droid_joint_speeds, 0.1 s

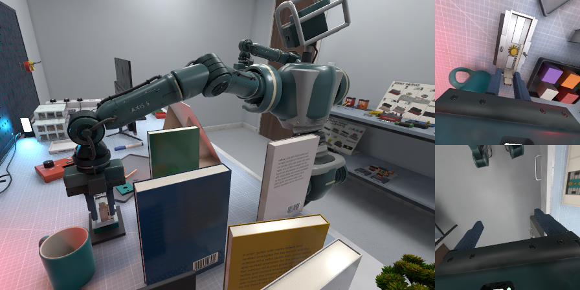R joints 109 11 -83 87 -71 101 -101, 416 15 289, 0 0 -100, 0 100 0, 110. L joints 64 124 -117 47 136 -68 90, -106 780 82, 0 0 -100, 0 -100 0, 25. Torso joints 304. Base. Camera -590 766 432, 79 -48 -38, -50 -86 5

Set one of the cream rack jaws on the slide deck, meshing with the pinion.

[0.00, -0.02, 0.00, -0.01, 0.00, 0.00, 0.00, 0.00, 0.03, -0.02, -0.02, -0.04, 0.00, -0.01, -0.01, 0.72, 0.000, 0.000, 0.000, 0.00]
